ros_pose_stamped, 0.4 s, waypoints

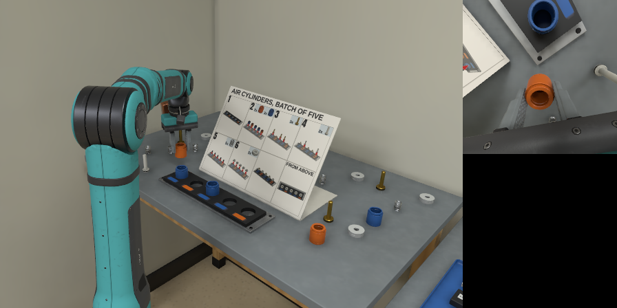R 353 527 73, 0 0 -100, -100 0 0, 39. Base. Camera 12 -708 664, 35 83 -43, 92 -39 1
pose: {position: {x: 0.3532, y: 0.5270, z: 0.0726}, orientation: {x: 0.709, y: -0.705, z: -0.001, w: 0.001}}
gripper: {position: 0.0389}
base: {forward: 0.0000, left: 0.0000, turn_left: 0.000}

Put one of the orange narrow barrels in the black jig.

pose: {position: {x: 0.3580, y: 0.4291, z: 0.1012}, orientation: {x: 0.709, y: -0.706, z: 0.000, w: 0.002}}
gripper: {position: 0.0305}
